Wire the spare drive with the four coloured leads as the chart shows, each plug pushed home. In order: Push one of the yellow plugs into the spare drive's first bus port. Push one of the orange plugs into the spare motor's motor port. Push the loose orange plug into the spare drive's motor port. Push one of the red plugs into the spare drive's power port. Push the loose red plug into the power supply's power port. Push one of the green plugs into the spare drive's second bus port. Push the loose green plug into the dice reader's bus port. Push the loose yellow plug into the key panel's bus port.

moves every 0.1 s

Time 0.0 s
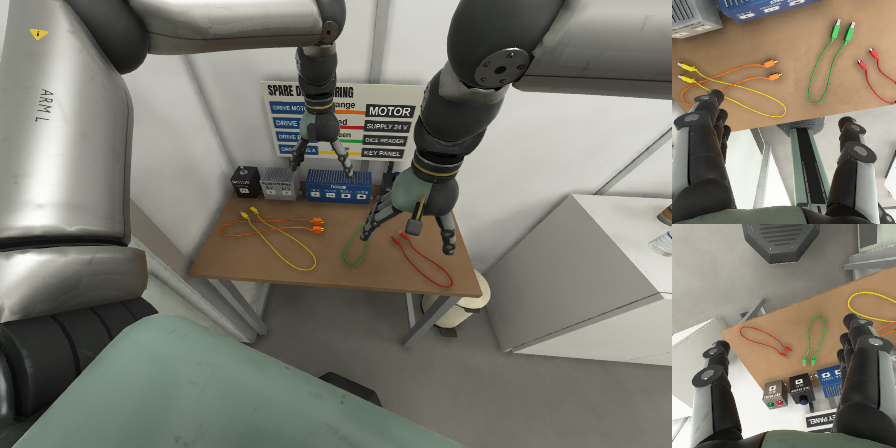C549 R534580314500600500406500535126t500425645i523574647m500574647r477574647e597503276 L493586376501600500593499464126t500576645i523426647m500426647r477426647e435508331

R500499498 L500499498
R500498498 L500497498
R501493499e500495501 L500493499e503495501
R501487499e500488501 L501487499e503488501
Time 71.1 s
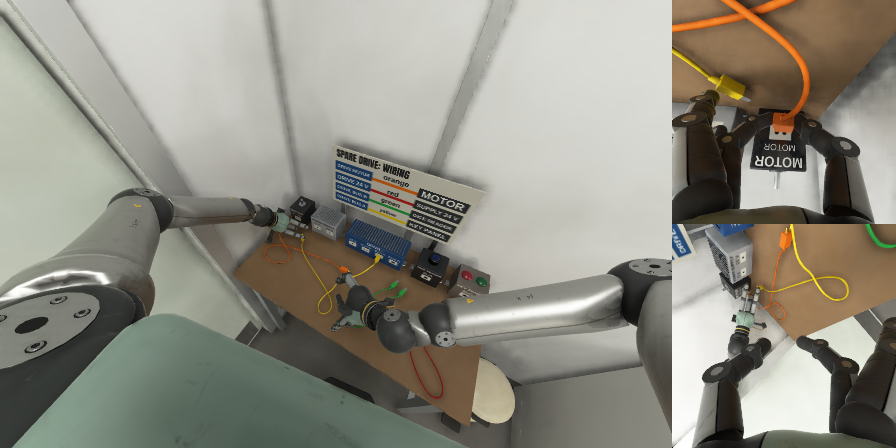C549 R505649318455563563499570429029t500476644i523603629m500522646r477603629e611571280 L451690413528582549414500550017t500518644i523422645m500483646r477422645e406578326

L502499501500502499500
L504499505500504497500
L506499507500504497500
L505498506500504497500
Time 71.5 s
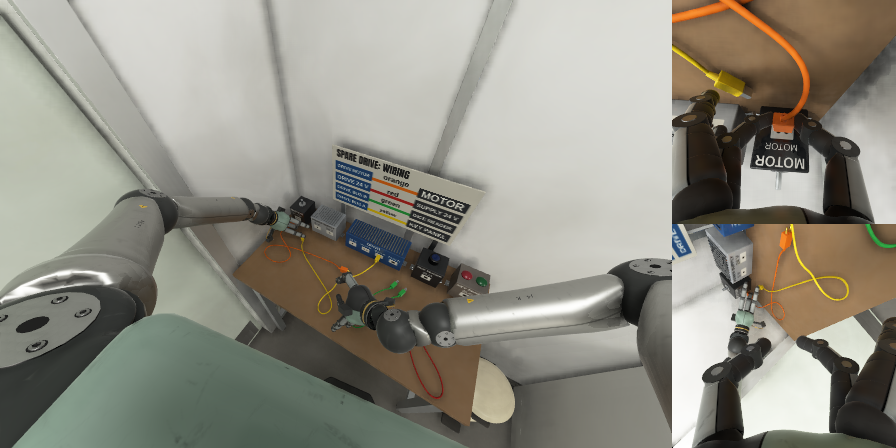C548 R505649318455563563499570429029t500476644i523603629m500522646r477603629e611571280 L452690415533581548416502554017t500518644i523422645m500483646r477422645e408580327

L504498503500503497500
L502498500
hold
L500498499
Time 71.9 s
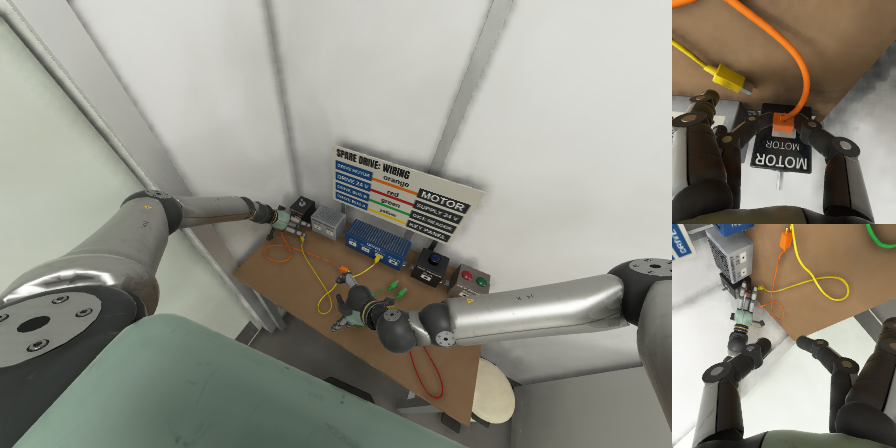C549 R505649318455563563499570429029t500476644i523603629m500522646r477603629e611571280 L453690417536581547417505556017t500518644i523422645m500483646r477422645e409581327

hold
L501499500501500501500
L501500501501498501500
L501500501
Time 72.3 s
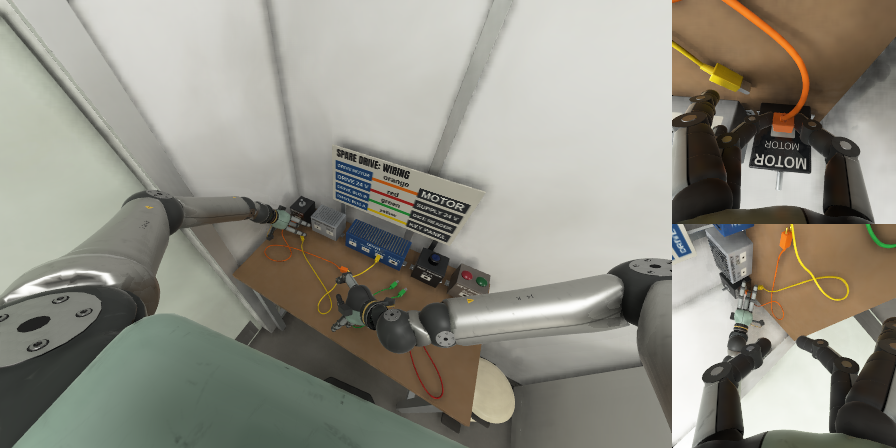C549 R505649318455563563499570429029t500476644i523603629m500522646r477603629e611571280 L453690417535580548417504555017t500518644i523422645m500483646r477422645e410581328

L502499501
L502499501
L503499502
L504498503500501500500
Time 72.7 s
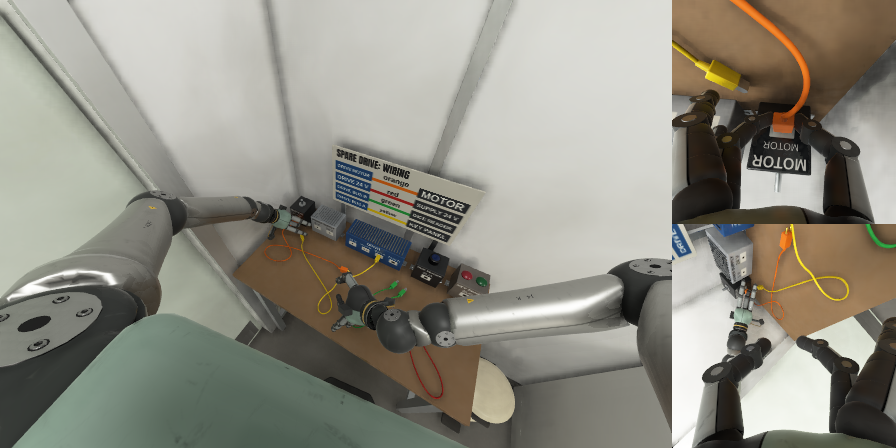C548 R505649318455563563499570429029t500476644i523603629m500522646r477603629e611571280 L454690418535580548416504555017t500518644i523422645m500483646r477422645e411582328

L504498504501503500500
L504498505501505500500
L504498505500507500500
L505497506500505500500
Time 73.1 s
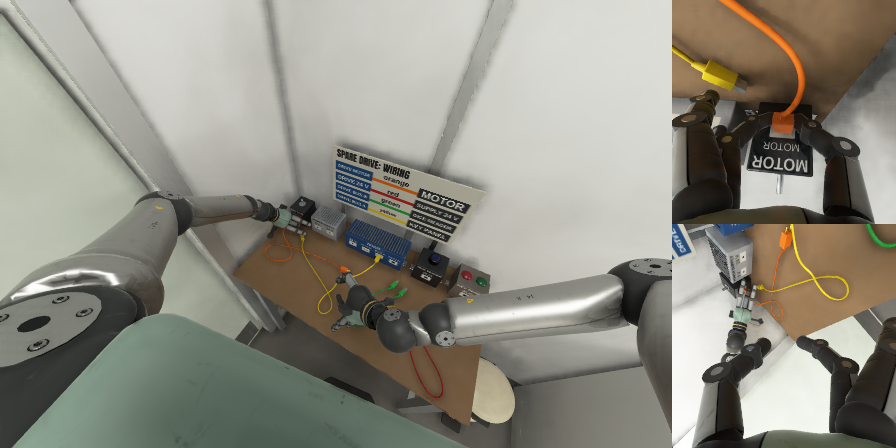C548 R505649319455563563499570429029t500476644i523603629m500522646r477603629e611571281 L454691420538581545420504560017t500518644i523422645m500483646r477422645e414583329

L507496508
L508495509501501500500
L509494511
L510495512
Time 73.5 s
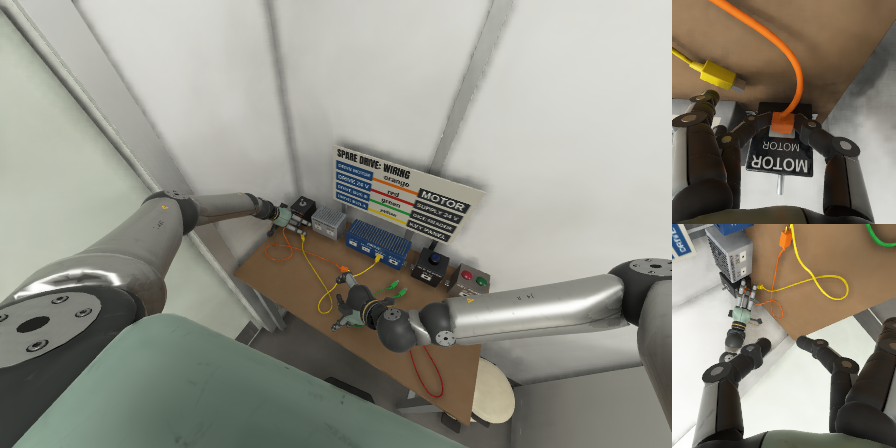C548 R505649319455563563499570429029t500476644i523603629m500522646r477603629e612571281 L455691421538581544422504562017t500517644i523422645m500483646r477422645e417583331

L501500500500500500500
hold
hold
hold
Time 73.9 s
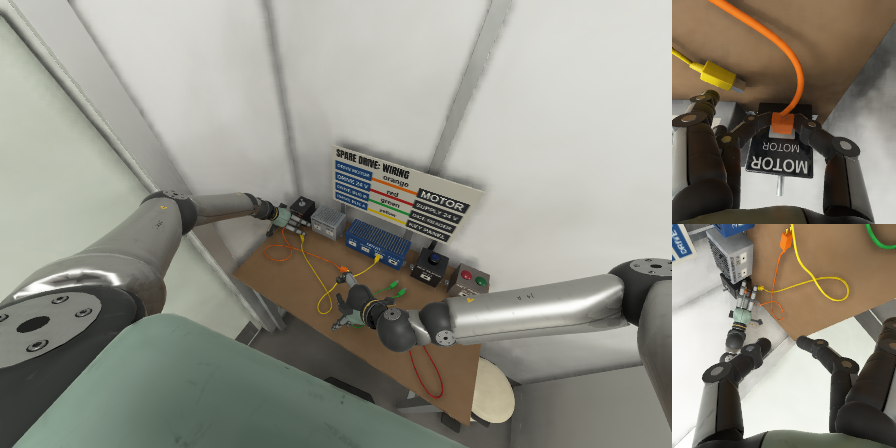C548 R505649319455563563499570429029t500476644i523603629m500522646r477603629e611571281 L454691420538582543422504562017t500517644i523422645m500483646r477422645e416583330

hold
hold
L503499501
L503499500501499500500
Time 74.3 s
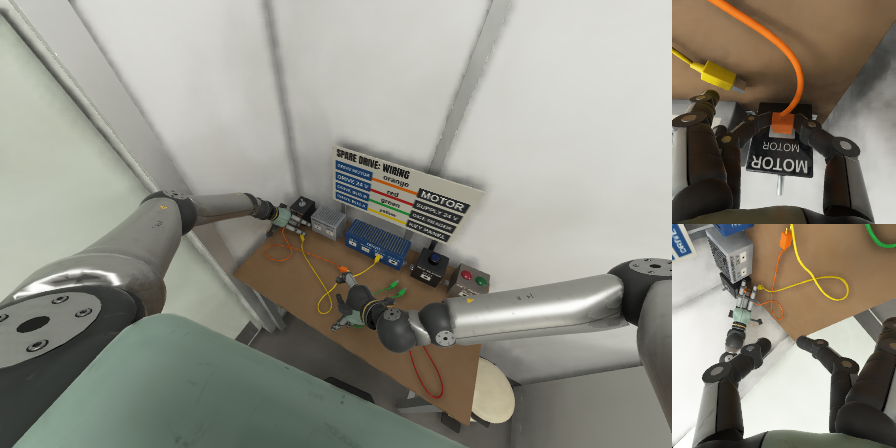C548 R505649319455563563499570429029t500476644i523603629m500522646r477603629e611571281 L454691420538582543422504562017t500517644i523422645m500483646r477422645e416583330

L503499499501498500500
L502498497501496500500
L502498496501495500500
L502497495501495500500
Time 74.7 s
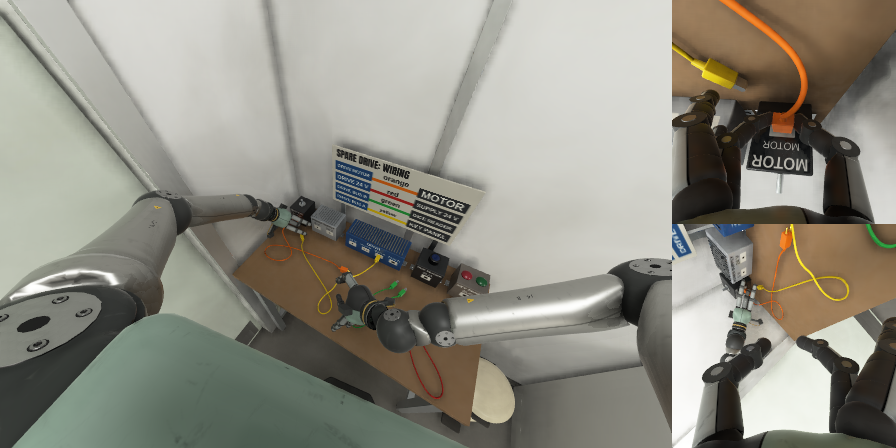C548 R505649318455563563499570429029t500476644i523603629m500522646r477603629e611571280 L454690419536581546419503558017t500517644i523422645m500483646r477422645e413582329

L501497494501495500500
L500498494500496500500
L500498494500498500500
hold
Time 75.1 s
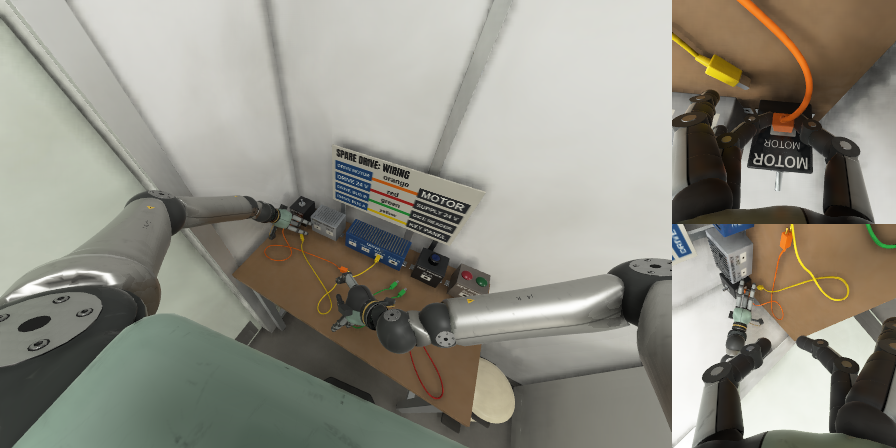C549 R505649318455563563499570429029t500476644i523603629m500522646r477603629e611571280 L454690418534580549415503553017t500518644i523422645m500483646r477422645e410581327

hold
hold
hold
hold
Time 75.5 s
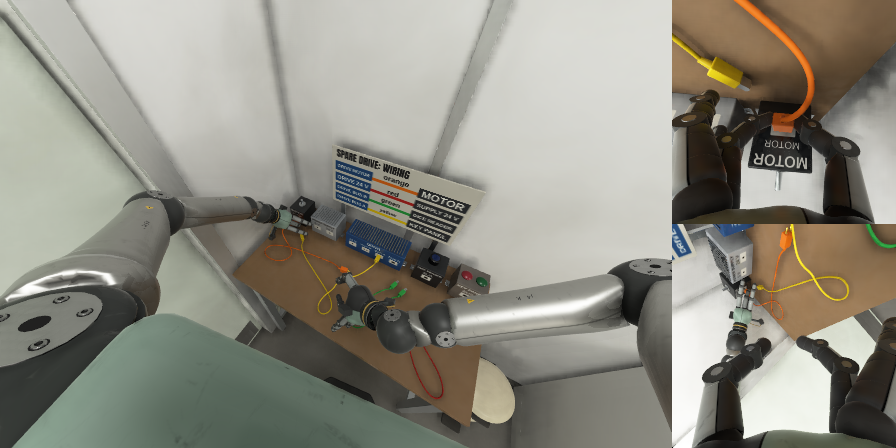C549 R505649318455563563499570429029t500476644i523603629m500522646r477603629e611571280 L454690418534581549415503553017t500518644i523422645m500483646r477422645e410581327

hold
L499499498501501499500
L498500497502503499500
L498500496503503499500
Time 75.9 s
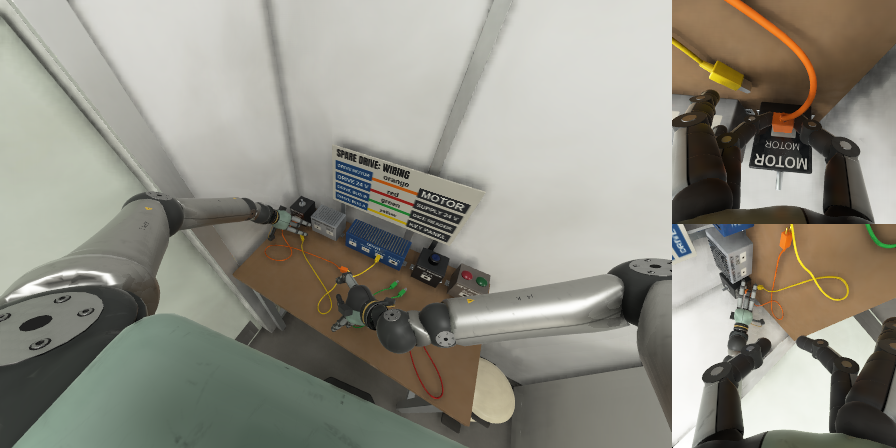C549 R505649318455563563499570429029t500476644i523603629m500522646r477603629e611571280 L454690417535580549416503555017t500518644i523422645m500483646r477422645e409582327

L499500497503503498500
hold
L500499498
hold
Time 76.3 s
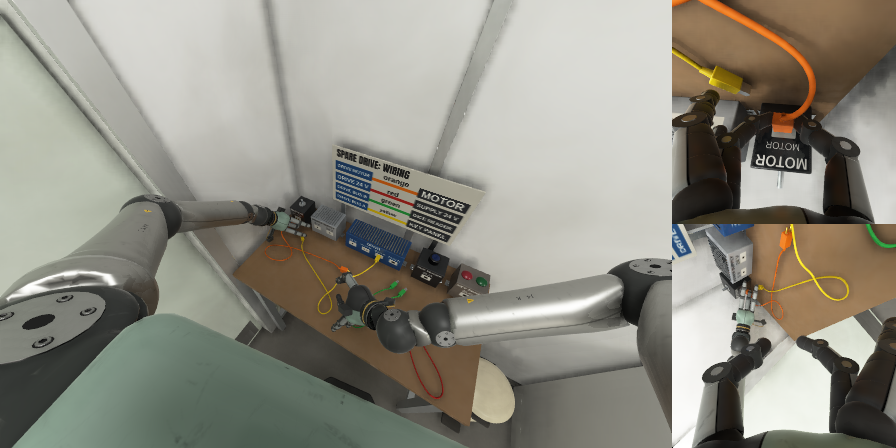C548 R505649318455563563499570429029t500476644i523603629m500522646r477603629e611571280 L453691417538578550418504557017t500518644i523422645m500483646r477422645e409582326

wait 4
L500498498
hold
L500498499
hold
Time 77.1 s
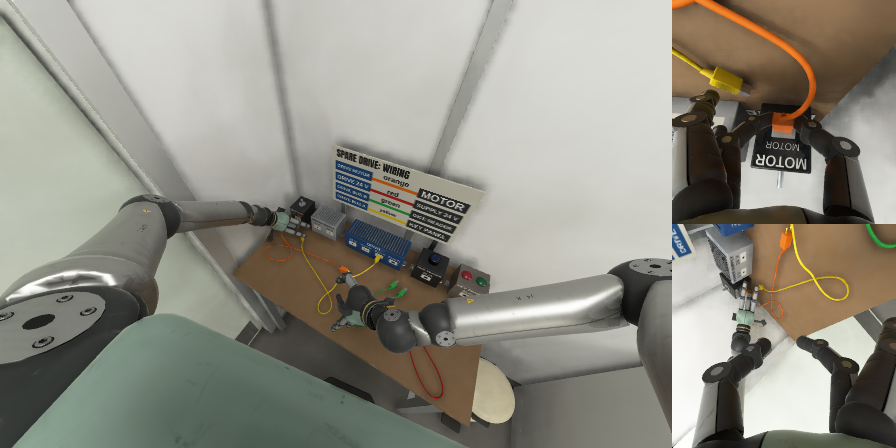C548 R505649318455563563499570429029t500476644i523603629m500522646r477603629e611571280 L453690417538578550418504557017t500518644i523422645m500483646r477422645e408582326

hold
hold
L501498500497500501500
L502498501495500502500
L502497501496500501500
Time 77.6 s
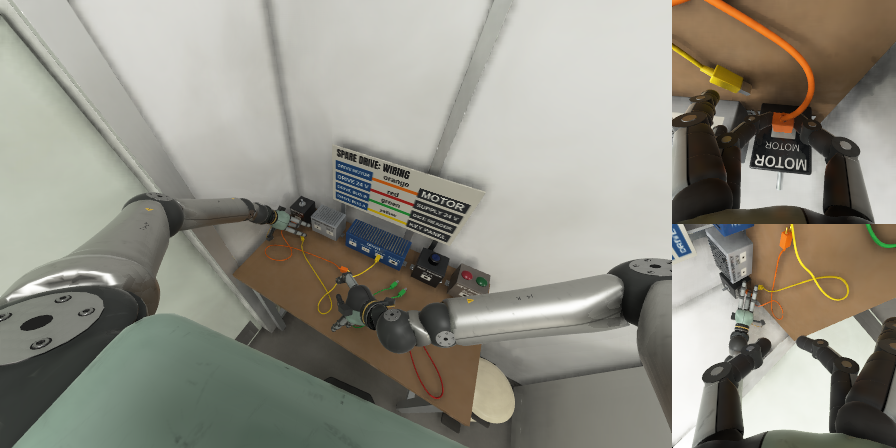C548 R505649318455563563499570429029t500476644i523603629m500522646r477603629e611571280 L454690417538579548418505557017t500518644i523422645m500483646r477422645e410582327

L501498501
L501498501
L502498501
L502498501
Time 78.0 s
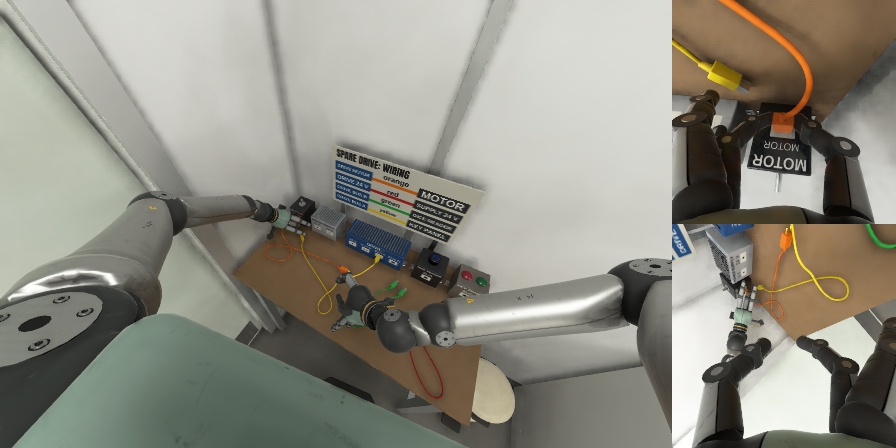C549 R505649318455563563499570429029t500476644i523603629m500522646r477603629e611571280 L454690418537581546418506557017t500518644i523422645m500483646r477422645e412582328

L502498501
L503498502500501501500
L503498502500502500500
hold
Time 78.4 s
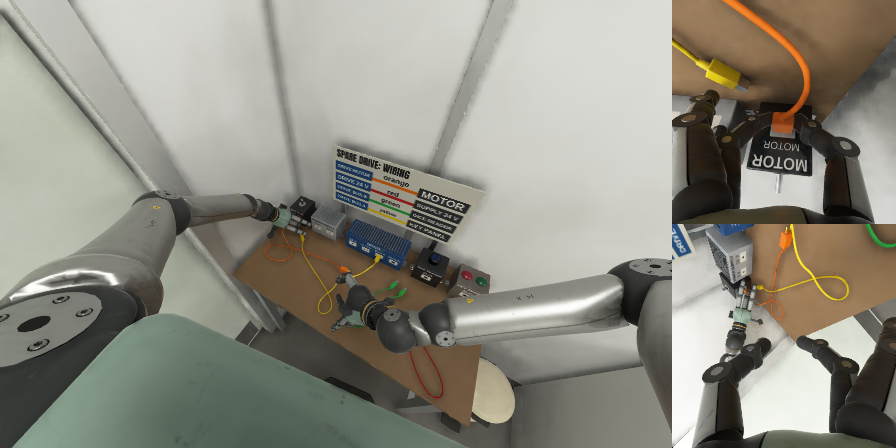C548 R505649318455563563499570429029t500476644i523603629m500522646r477603629e611571281 L454690419537581545419505558017t500518644i523422645m500483646r477422645e413582329

hold
L502498500
hold
hold
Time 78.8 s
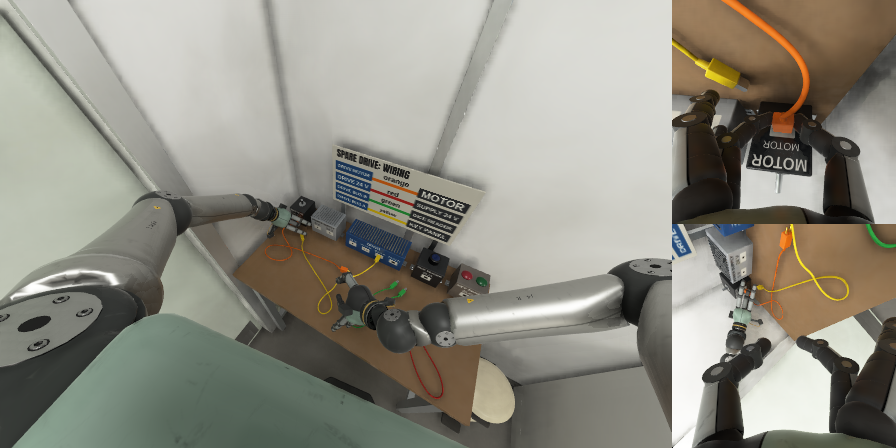C548 R505649318455563563499570429029t500476644i523603629m500522646r477603629e611571280 L454690419538581545419506558017t500518644i523422645m500483646r477422645e413582329

L503498501501502500500
L504498503501504500500
L505497505500505500500
L506496506
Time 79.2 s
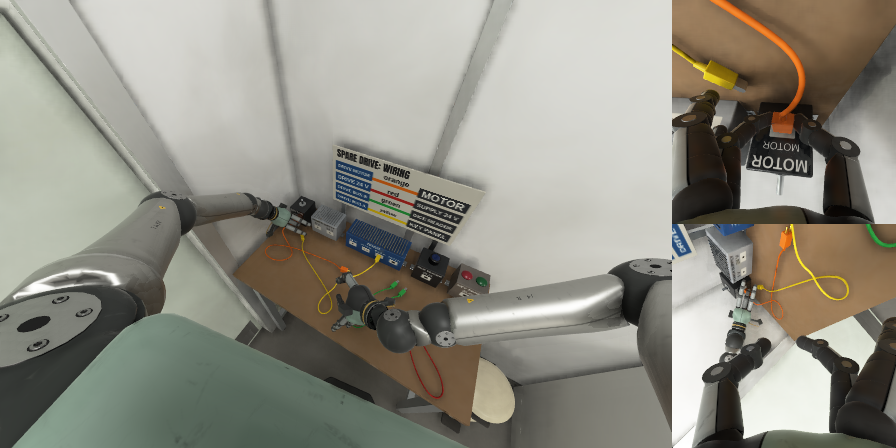C548 R505649319455563563499570429029t500476644i523603629m500522646r477603629e611571281 L454690420539581542422505562017t500517644i523422645m500483646r477422645e416583330

L507495507
L508495508
L509496510
hold
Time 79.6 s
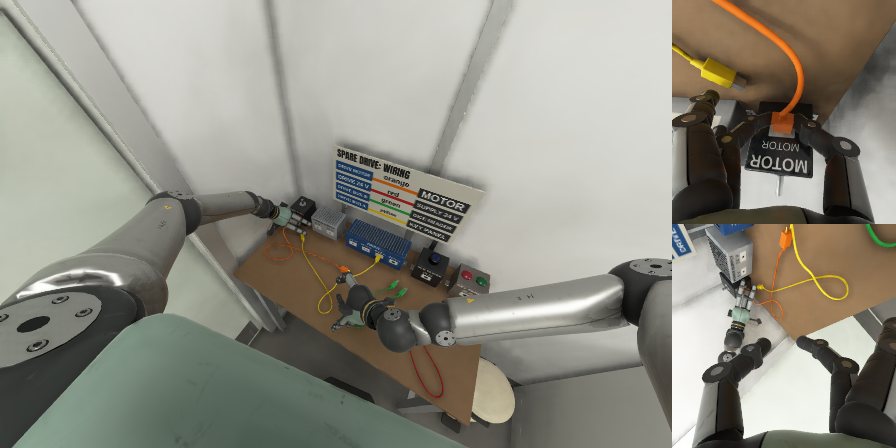C548 R505649319455563563499570429029t500476644i523603629m500522646r477603629e612571281 L455691421539582542422506562017t500517643i523422645m500482646r477422645e418583331

L508495509
L507496507
L506496504
L505496502
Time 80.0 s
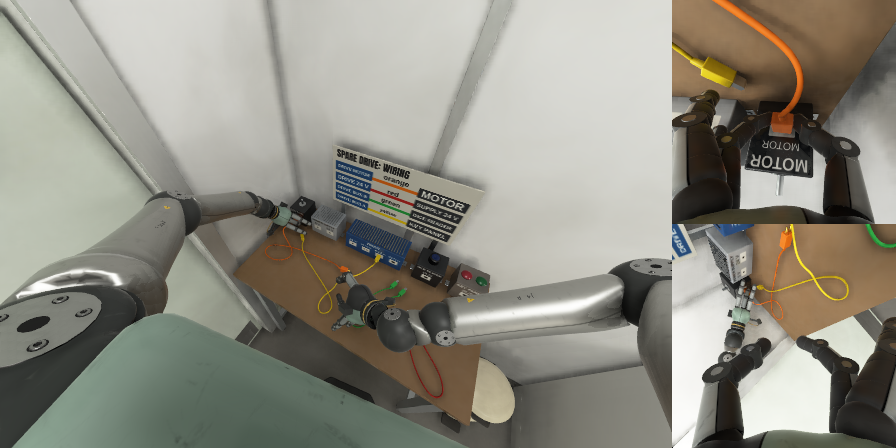C548 R505649319455563563499570429029t500476644i523603629m500522646r477603629e612571281 L455690421539582542422506562017t500517643i523422645m500482646r477422645e418583331

L505496502
hold
hold
L505496502501501500500
L504496502499502500500
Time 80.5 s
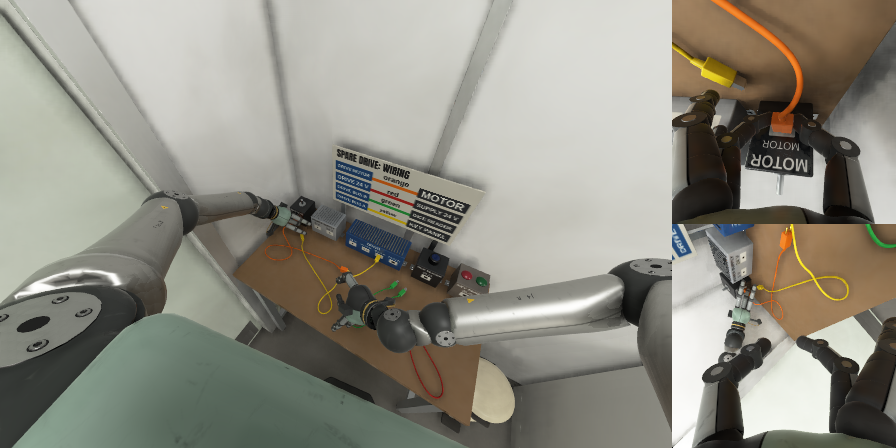C548 R505649319455563563499570429029t500476644i523603629m500522646r477603629e611571281 L455690421539582542422505562017t500517643i523422645m500482646r477422645e416583330

L504496502497503500500
L506495504
L507494505
L508493507
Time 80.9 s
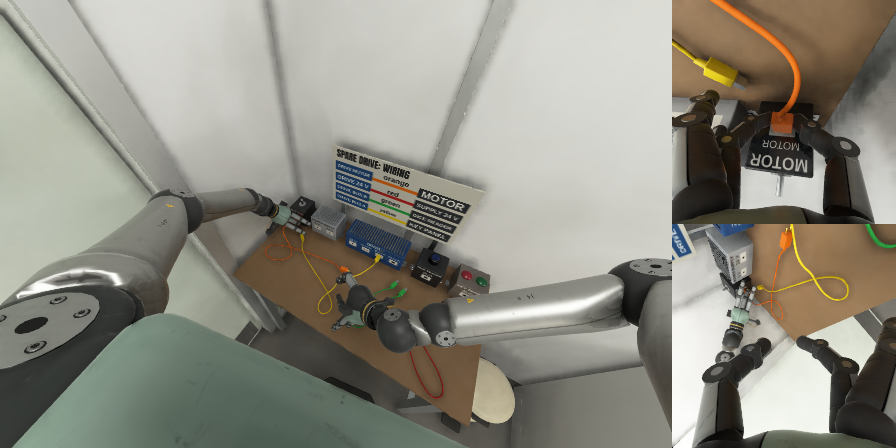C548 R505649319455563563499570429029t500476644i523603629m500522646r477603629e611571281 L455690421540583538423507564017t500517643i523422645m500482646r477422645e419583331

L509494509
L509494510
L501499499500500500500
hold
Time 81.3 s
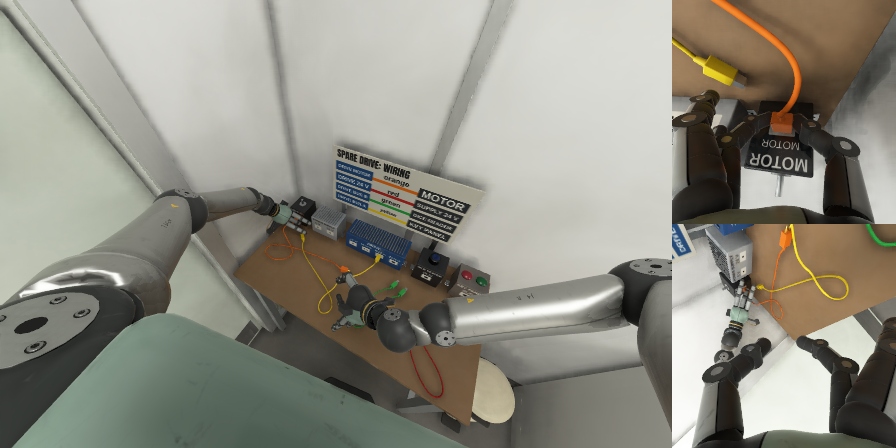C548 R505649319455563563499570429029t500476644i523603629m500522646r477603629e612571281 L455690421540584538423508564017t500517643i523422645m500482647r477422645e420583332

L501499499
hold
hold
hold
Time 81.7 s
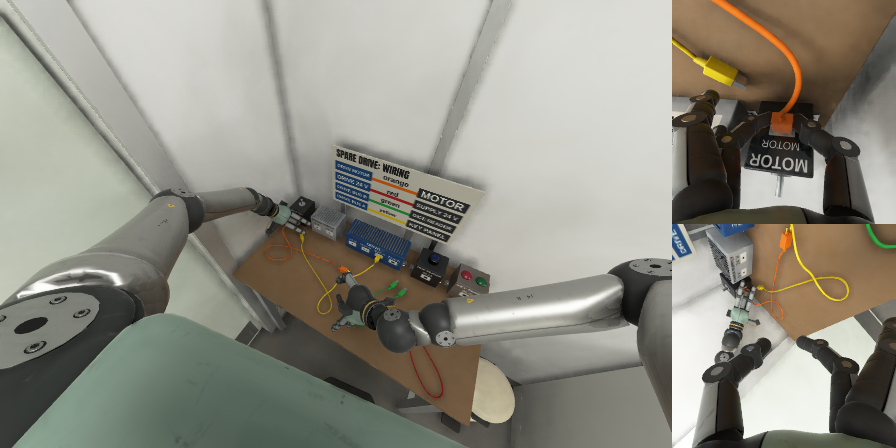C548 R505649318455563563499570429029t500476644i523603629m500522646r477603629e611571281 L454690421539584538423508564017t500517643i523422645m500482647r477422645e419583331

L501499498
hold
hold
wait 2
L500499497
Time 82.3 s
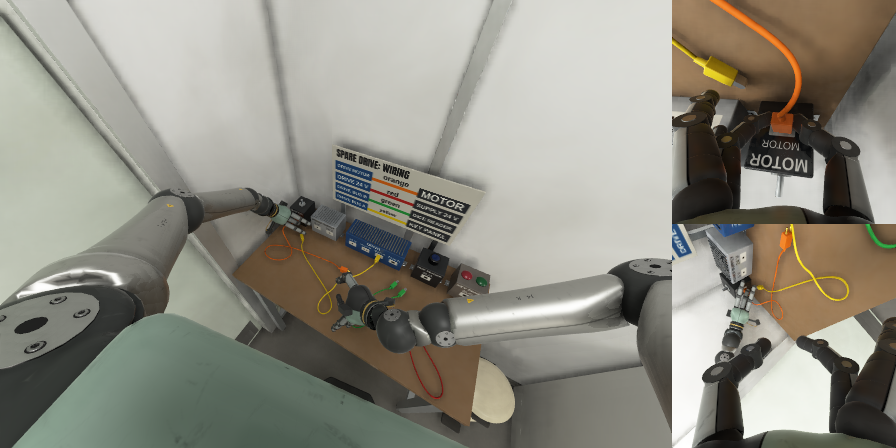C548 R505649318455563563499570429029t500476644i523603629m500522646r477603629e611571280 L454690420540584538423508564017t500517643i523422645m500482647r477422645e419583331

L499499496
hold
hold
hold
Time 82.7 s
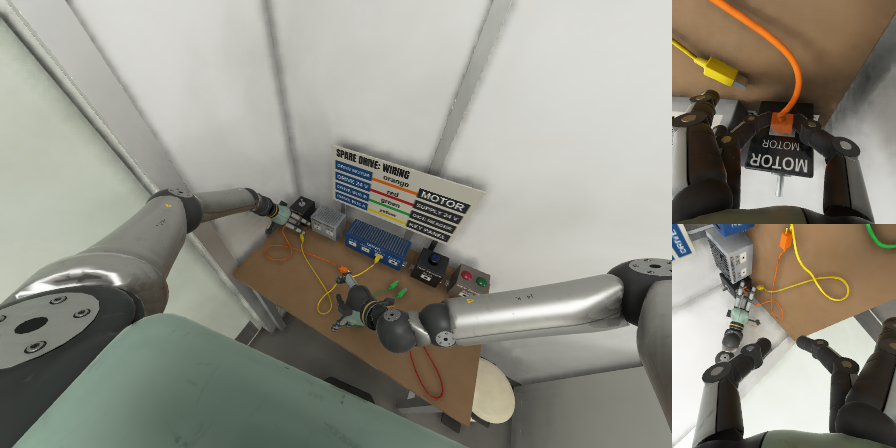C549 R505649318455563563499570429029t500476644i523603629m500522646r477603629e611571280 L454690420540584538423508564017t500517643i523422645m500482647r477422645e418582331

R501501501499501500500m500499500 L500499497t500487495m500523491
R501503505497501501500t500503499i500498502m500494498r500498502 L501499498t500499500m500501500
R502505509496502501500t500500501i500501500m500499500r500501500 Lt500501500m500499500
R503506512494503501500t500502500i500499500m500496499r500499500 L501499497
